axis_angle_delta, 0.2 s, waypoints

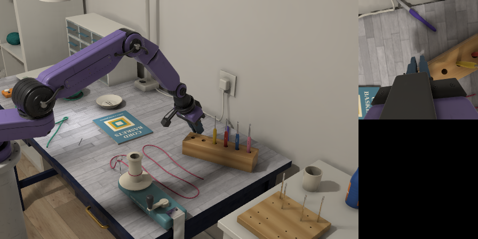R 696 -18 60, 49 3 -87, 6 -100 0, 11. Camera -197 -964 813, 57 67 -48, 77 -64 2

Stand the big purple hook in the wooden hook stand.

position: -2.1 -0.9 -0.4; rotation: -0.06 1.00 0.00 3.4
